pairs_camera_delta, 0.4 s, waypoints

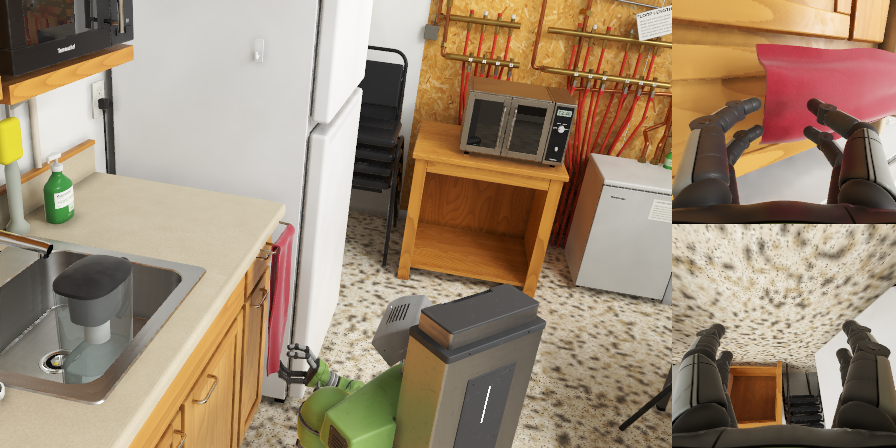R 297 494 2258, -8 52 85, -99 -10 -3, 126, tips 18 -74 147, 18 74 147, -18 74 147, -18 -74 147. L -159 425 2100, -85 -48 -23, 53 -78 -35, 50, tips 19 33 147, 18 -33 146, -18 -33 146, -18 33 146. Camera 1709, 10 -91 -41

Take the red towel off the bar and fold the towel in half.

R: position x=+0 y=+0 z=+0 middle middle_x=+0 middle_y=+0 middle_z=+0 ring ring_x=+0 ring_y=+0 ring_z=+0 | L: position x=-42 y=-6 z=+3 rotation rx=+0.2 ry=-1.9 rz=-0.8 grip=-5 thumb thumb_x=+0 thumb_y=-4 thumb_z=+0 index index_x=+0 index_y=+3 index_z=+0 middle middle_x=+0 middle_y=+4 middle_z=+0 ring ring_x=+0 ring_y=-3 ring_z=+0
